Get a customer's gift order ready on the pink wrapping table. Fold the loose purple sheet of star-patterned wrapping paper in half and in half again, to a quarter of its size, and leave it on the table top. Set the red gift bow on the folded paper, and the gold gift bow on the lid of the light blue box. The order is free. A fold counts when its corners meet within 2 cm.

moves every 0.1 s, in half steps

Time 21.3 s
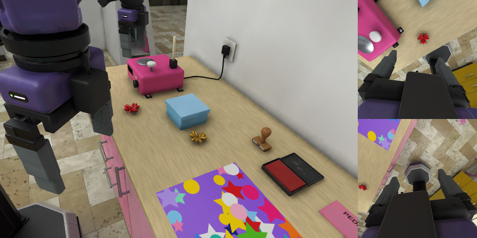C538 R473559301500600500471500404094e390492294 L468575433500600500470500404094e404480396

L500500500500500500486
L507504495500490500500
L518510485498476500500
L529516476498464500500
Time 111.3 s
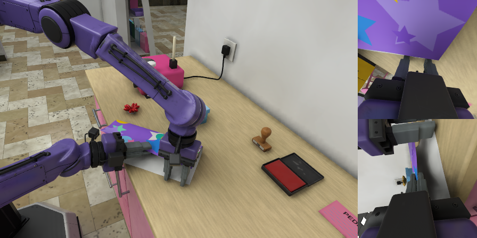C538 R487622369589519542490597476005e393584280 L507630348495599488593500464036e439543386

R503502494 L495506497498504500500
hold
hold
hold
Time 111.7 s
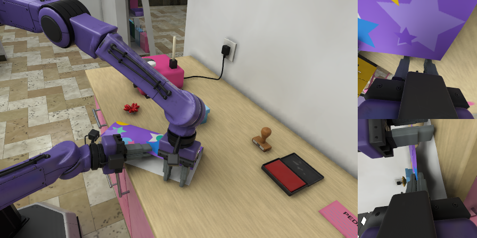C538 R488622368589519542490597476005e393584280 L506630348495599487593500463036e439542386

hold
hold
hold
L500506498
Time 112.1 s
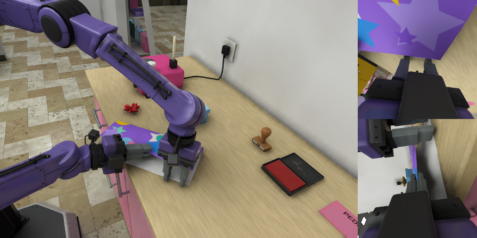C538 R488622368589519542490597476005e393584280 L506630348495599487593500463036e439542386

hold
hold
hold
hold
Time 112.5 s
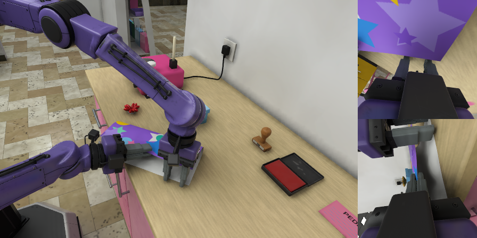C538 R488622368589519542490597476005e393584280 L506630348495599487593500463036e439543386

hold
hold
hold
hold
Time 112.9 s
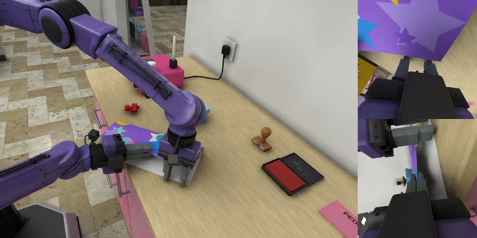C538 R488622368589519542490597476005e393584280 L506630348495599487593500463036e439543386

hold
hold
hold
hold
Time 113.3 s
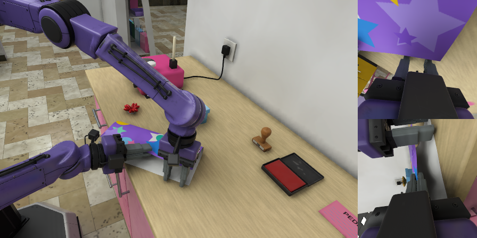C538 R488622368589519542490597476005e393584280 L506630348495599487593500463036e439543386

hold
hold
hold
hold
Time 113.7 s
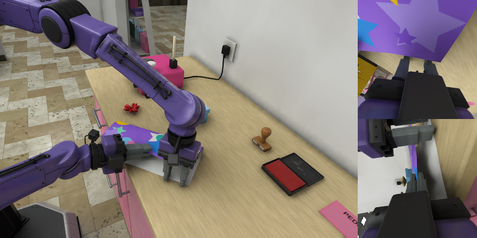C538 R488622368589519542490597476005e393584280 L506630348495599487593500463036e439543386

hold
hold
hold
hold
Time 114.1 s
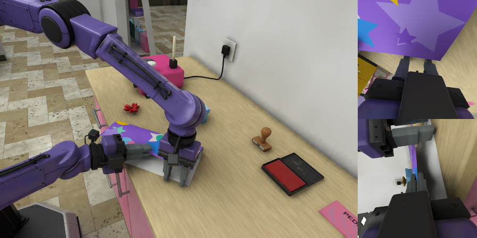C538 R488622368589519542490597476005e393584280 L506630348495599487593500463036e439543386

hold
hold
hold
hold
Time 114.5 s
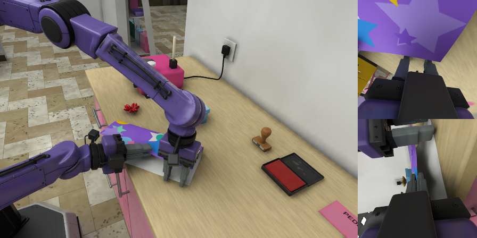C538 R488622368589519542490597476005e393584280 L506630348495599487593500463036e439543386

hold
hold
hold
hold
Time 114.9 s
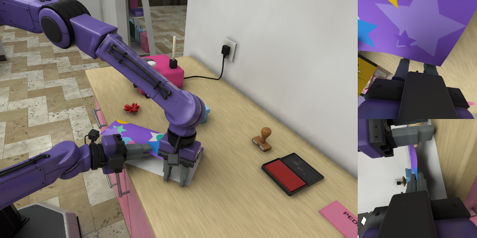C538 R488622368589519542490597476005e393584280 L506630348495599487593500463036e439543386

hold
hold
hold
hold
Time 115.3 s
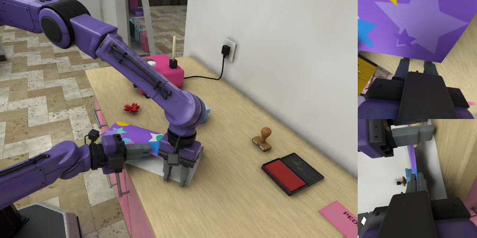C538 R488622368589519542490597476005e393584280 L506630348495599487593500463036e439543386

hold
hold
hold
hold
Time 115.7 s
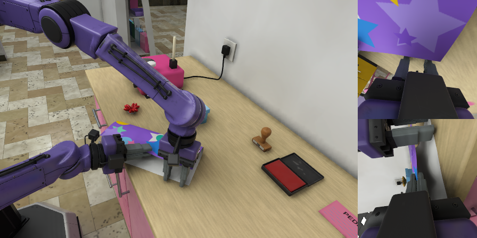C538 R488622368589519542490597476005e393584280 L506630348495599487593500463036e439543386

hold
hold
hold
hold
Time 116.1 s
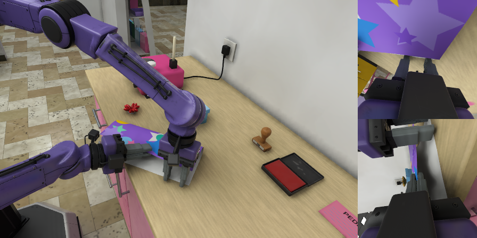C538 R488622368589519542490597476005e393584280 L506630348495599487593500463036e439543386

hold
hold
hold
hold
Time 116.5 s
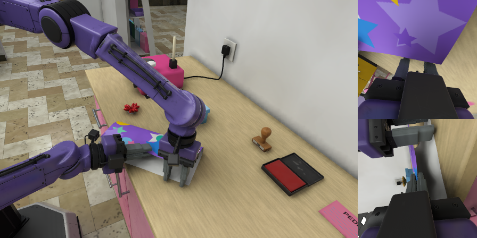C538 R488622368589519542490597476005e393584280 L506630348495599487593500463036e439543386

hold
hold
hold
hold
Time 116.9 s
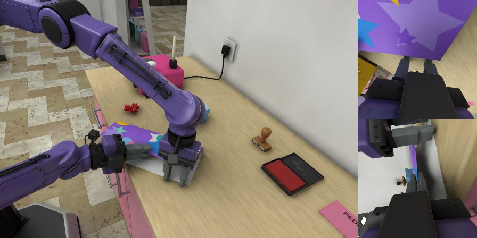C538 R488622368589519542490597476005e393584280 L506630348495599487593500463036e439543386

hold
hold
hold
hold
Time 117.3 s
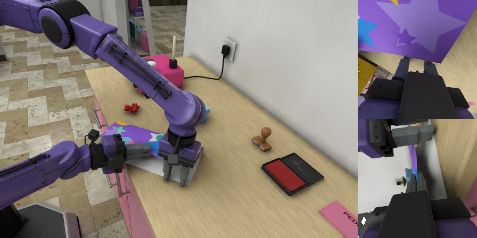C538 R488622368589519542490597476005e393584280 L506630348495599487593500463036e439543386

hold
R499500494500496500500 L498508498
R497498490500494500500 L497508496
R496496488 L497502492
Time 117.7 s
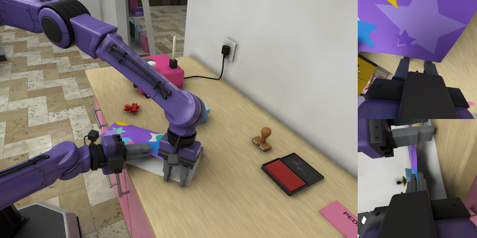C538 R487622367588519543491597476005e393584279 L506630348495599487593500463036e439542386

L494490489500500502524
L491458477
R500500498 L490422473500500500538
R497500492 L490394483502500498500
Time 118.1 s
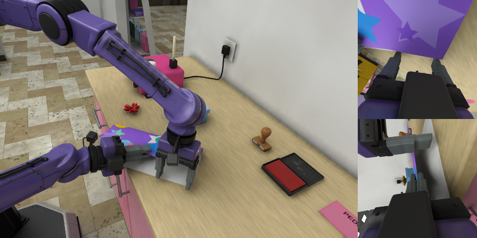C538 R487621366587519544491597476005e393583277 L505626345494599487593501463089e438539385

R492500485 L486388504506498497500
R491504481 L477408541508498497500e471384496
R491508481 L468436575510498499500
R494514483 L460464603510498499500
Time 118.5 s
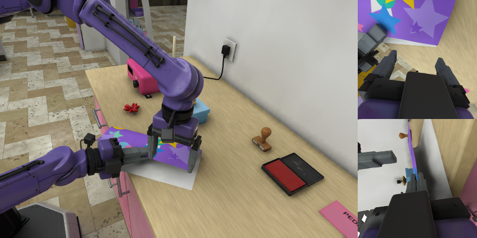C538 R486622364587519544491597476005e392583275 L502610349496599490593500463094e434521384

R494516485 L453480616510498499500
L452490620510498497500
L452496618510500497500
L455508609510500497500
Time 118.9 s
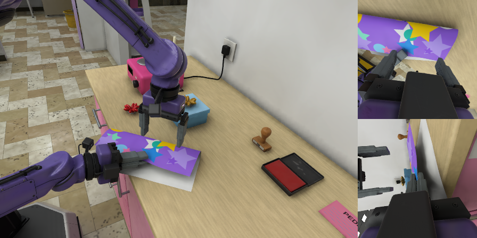C538 R485624362587519544491597476005e390584274 L495608367498600495593500465094e429506388

L459520597510500499500
L473522566508498499500
L485514536
hold
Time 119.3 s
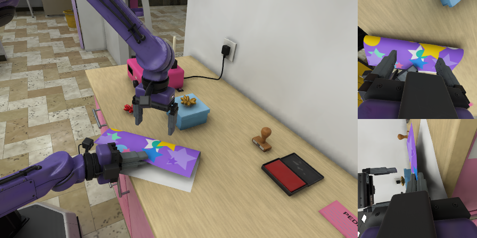C538 R485624362587519544491597476005e390584274 L490610380500600499594500465094e427501390

hold
hold
hold
hold
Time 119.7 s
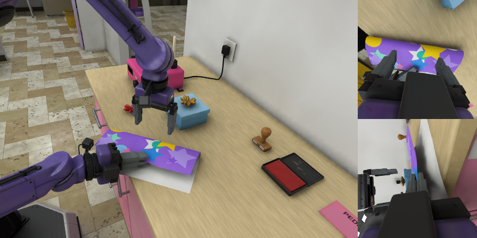C538 R485624362587519544491597476005e390584274 L489610380499600500594500465094e427501390

hold
hold
hold
R498498502
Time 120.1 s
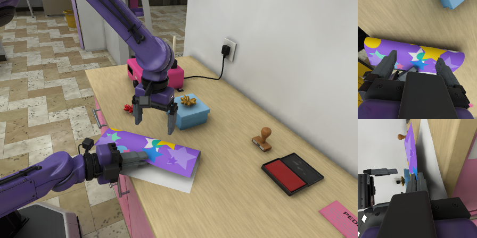C538 R485624362587519544491597476005e390584274 L490610380499600500594501465094e427501390

hold
hold
R500500500
hold
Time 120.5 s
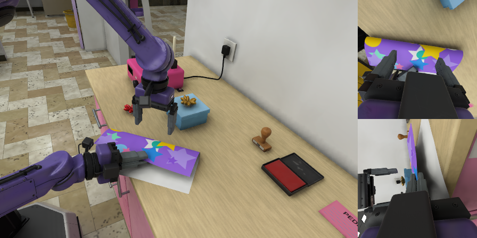C538 R485624362587519544491597476005e391584274 L490610380499600500594501465094e427501390

hold
hold
hold
hold
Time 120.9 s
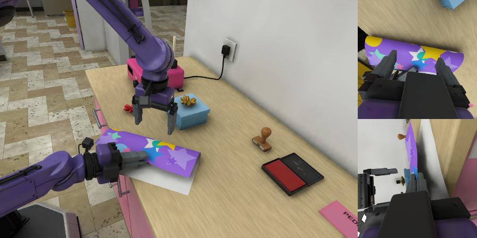C538 R485624362587519544491597476005e390584274 L490610380499600500594501465094e427501390

hold
hold
hold
hold
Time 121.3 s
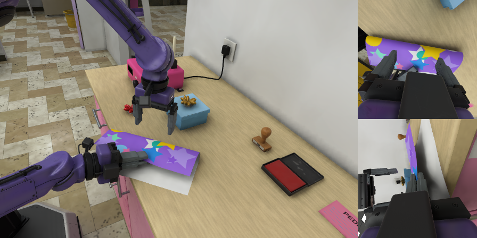C538 R485624362587519544491597476005e390584274 L490610380499600500594501465094e427501390

hold
hold
hold
hold
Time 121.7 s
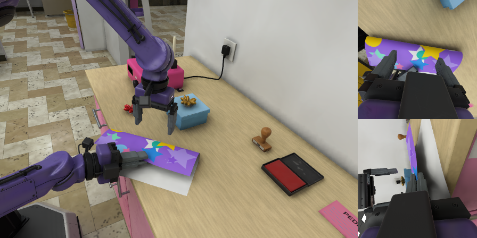C538 R485624362587519544491597476005e390584274 L490610380499600500594501465094e427501390

hold
hold
hold
hold
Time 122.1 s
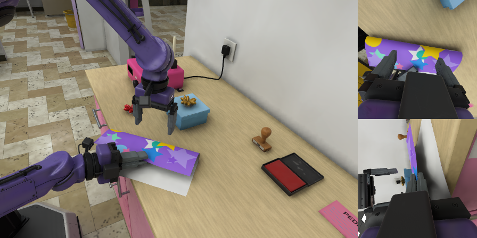C538 R485624362587519544491597476005e390584274 L490610380499600500594501465094e427501390

hold
hold
hold
hold
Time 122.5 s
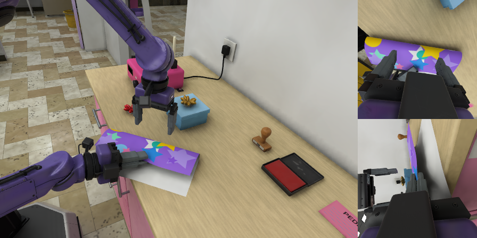C538 R485624362587519544491597476005e390584274 L490610380499600500594501465094e427501390

hold
hold
R502498512500502500500 L517500461498500500460
R501494522500504500500 L532500423498500500460
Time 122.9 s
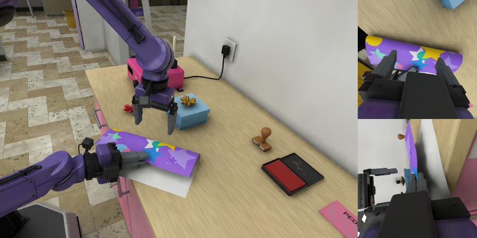C538 R485624362588519544491597476005e391584274 L490610379499600500594500465094e427501390

R503492534500506502500 L545500389498500500460
R503492536500506502500 L550502378498500500500
R503492536500506502500e511504533 L551502376e529578476
R501492534500506500500 L550506380496500501500
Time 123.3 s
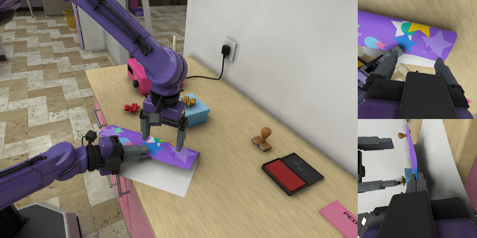C538 R486622368589520541489597476005e393584279 L498610361499600499594501465074e430512384

R500494526 L547526401496498499460
L540546426496498499500
R501498506 L526546456
L515530478
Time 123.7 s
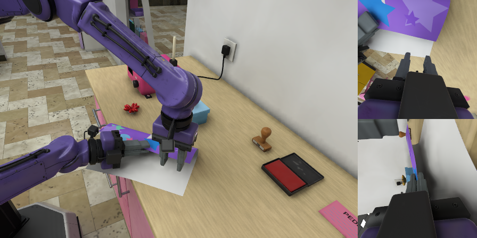C538 R486622371589520540489597477005e393585282 L504616347499600497594500466034e435528382

hold
hold
hold
hold
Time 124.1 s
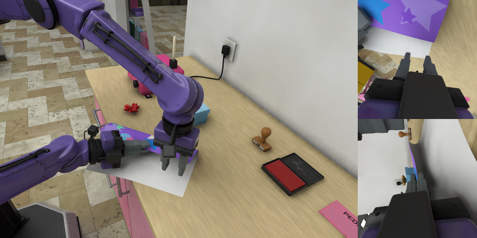C538 R486622371590520540489597476005e393585282 L505617346499600497594500466034e435530382

hold
hold
hold
hold
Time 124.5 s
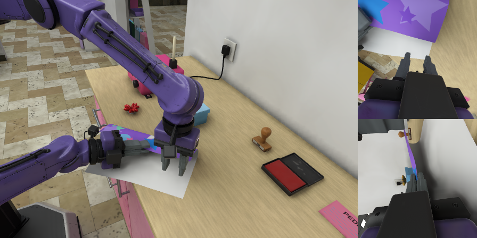C538 R486622371589520540489597477005e393585282 L505617346499600497594500466034e436530382

hold
hold
hold
hold
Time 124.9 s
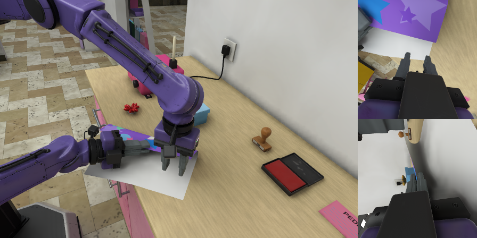C538 R486622371590520540489597477005e393585282 L505617346499600497594500466034e435530382

hold
hold
hold
hold
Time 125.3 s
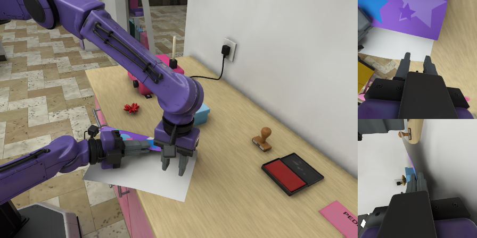C538 R486622371590520540489597477005e393585282 L505617346499600497594500466034e435530382

hold
hold
hold
hold
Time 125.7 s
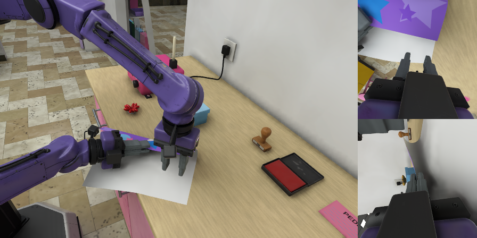C538 R486622371590520540489597477005e393585282 L505617346499600497594500466034e435530382

hold
hold
hold
hold
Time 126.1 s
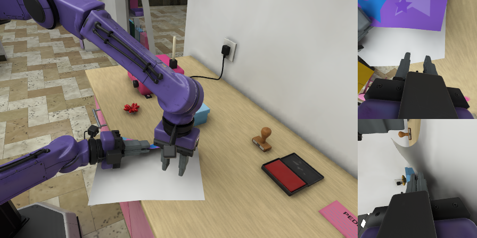C538 R486622371589520540489597477005e393585282 L505617346499600497594500466034e435530382

hold
hold
hold
hold
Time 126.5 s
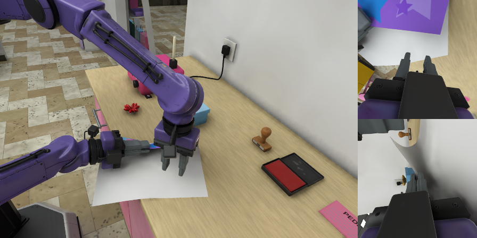C538 R486622371590520540489597476005e393585282 L505617346499600497594500466034e436530382

hold
hold
hold
hold
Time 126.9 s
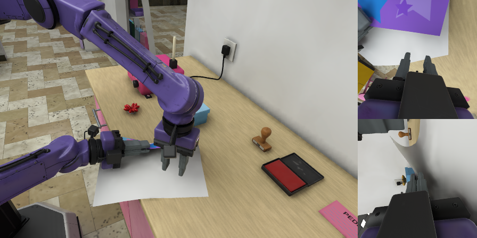C538 R486622371590520540489597477005e393585282 L505617346499600497594500466034e435530382

hold
hold
hold
hold
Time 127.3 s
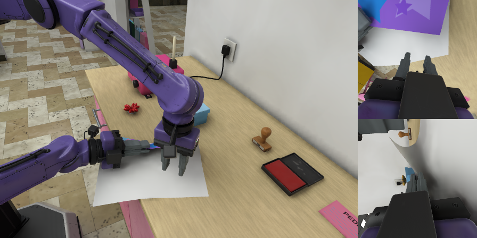C538 R486622371590520540489597477005e393585282 L505617346499600497594500466034e435530382

hold
hold
hold
hold
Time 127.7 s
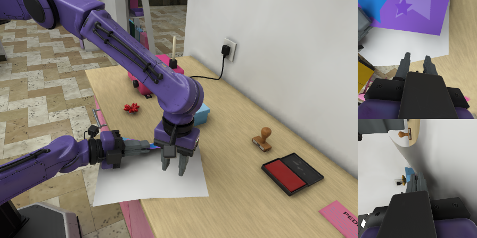C538 R486622371590520540489597477005e393585282 L505617346499600497594500466034e435530382

hold
hold
hold
hold
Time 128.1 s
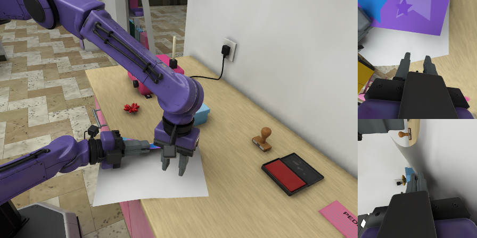C538 R486622371590520540489597477005e393585282 L505617346499600497594500466034e435530382

hold
hold
hold
hold
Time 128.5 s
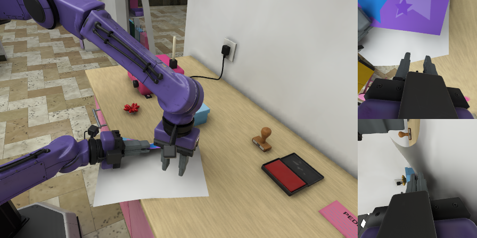C538 R486622371590520540489597477005e393585282 L505617346499600497594500466034e435530382

hold
hold
hold
hold
hold
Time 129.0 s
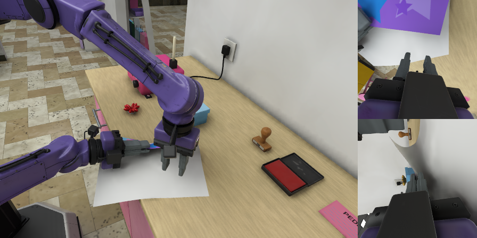C538 R486622371590520540489597477005e393585282 L505617346499600497594500466034e435530382

hold
hold
hold
hold
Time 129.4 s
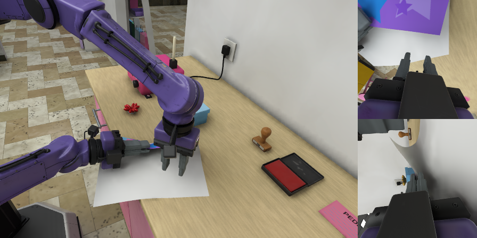C538 R486622371590520540489597477005e393585282 L505617346499600497594500466034e435530382

hold
hold
hold
hold
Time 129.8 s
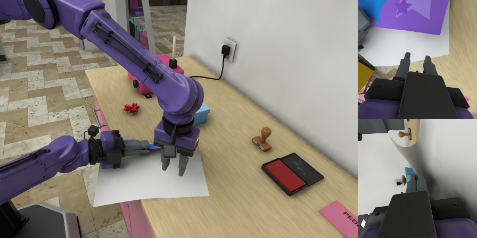C538 R486622371590520540489597477005e393585282 L505617346499600497594500466034e435530382

hold
hold
R486498528496508503500 L504502501500488500500
R469494555494516503500 L509504505498474500500
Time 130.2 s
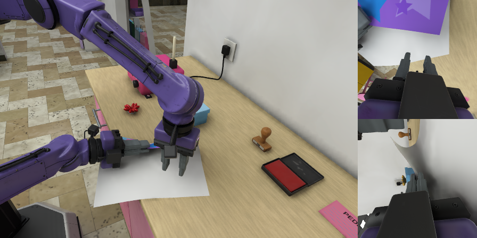C538 R485622372590520538488596476005e393585282 L505617346499600497595500468034e436530382

R455492581491522505500 L515508506498464500500
R450492590491524505500 L516508510498460500500
R450492592491524505500e504510598 L515508508500460500500
R453492585491524505500e498510601 L515506506500460500500
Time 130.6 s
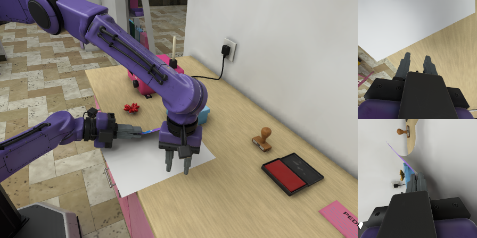C538 R478620387594524525483595473005e396585295 L508618348500600496599500490034e436533383

R464494562 L515508504500460500500
L515508504500462500500
R491498511 L513506504500472500500
hold
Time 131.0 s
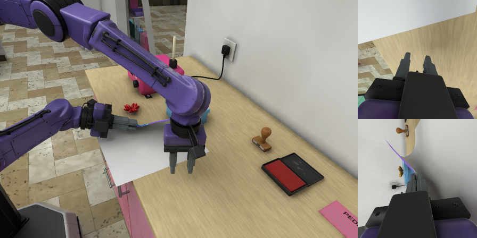C538 R474620392595526519480594472005e395586305 L510620348500600496600500509034e437537383

R500498500500500500500 L502500500
L500500500500498500500
L498498500
hold
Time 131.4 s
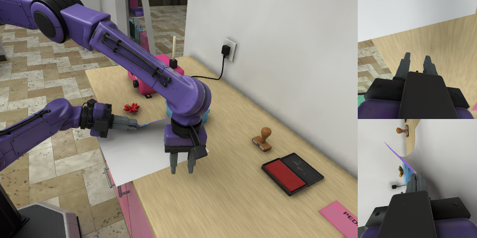C538 R474619393595526519480594472005e395586305 L510620349500600496599500511034e437538384

hold
hold
hold
L518500526494486499500
L534502554488474498500
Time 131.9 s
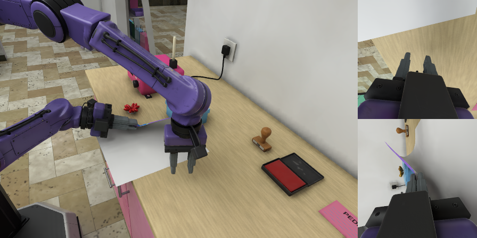C538 R474619392595526519480594472005e395586305 L510620349500600496599500511034e438538384

L551504580483462494500
L555504587481458495500
L557504589483458492500
L554508583483458494500
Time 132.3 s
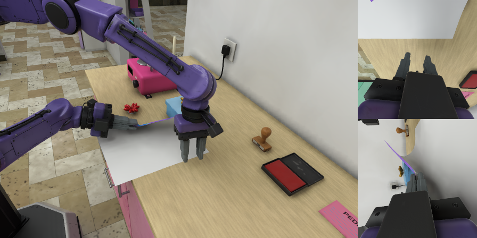C538 R474620393595526519480594472005e395586305 L519620362505599486594500533034e441535392

L546530570485466494500
L536550554487472496500
L521558533
L510546517
